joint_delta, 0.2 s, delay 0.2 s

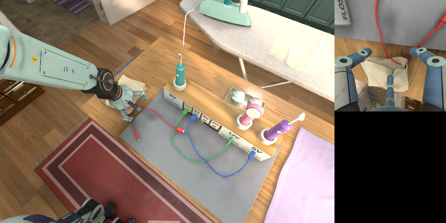R joints -6 46 101 -17 12 -123, 574 48 53, 29 -3 -96, -78 57 -25, 94, tips 0 -54 147, 48 28 147, -47 27 147. Torso joints 322. Base. Camera 364 -270 661, 37 25 -89, 51 -86 -3

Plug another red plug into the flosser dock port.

R493504493436528582487t500507500i493496500m507496500
